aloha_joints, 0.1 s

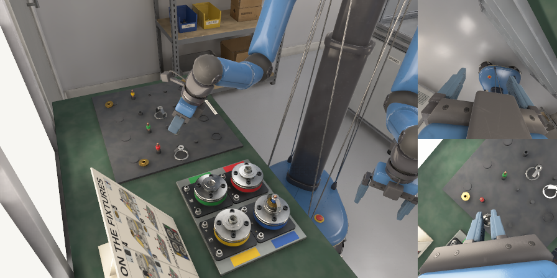R joints 5 19 100 -25 -108 -121, 553 -348 120, 12 -41 -90, -96 -28 0, 18. L joints 4 9 105 0 -114 -4, 477 240 46, 0 0 -100, 0 -100 0, 94. Torso joints 725. Base. Camera 1133 81 704, -66 -36 -66, -49 87 2
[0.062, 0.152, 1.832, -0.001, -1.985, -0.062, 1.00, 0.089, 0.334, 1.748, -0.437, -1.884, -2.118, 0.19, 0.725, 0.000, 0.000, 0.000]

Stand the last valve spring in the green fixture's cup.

[0.062, 0.152, 1.832, 0.000, -1.985, -0.062, 1.00, -0.025, 0.408, 1.641, -0.450, -1.895, -2.006, 0.00, 0.725, 0.000, 0.000, 0.000]
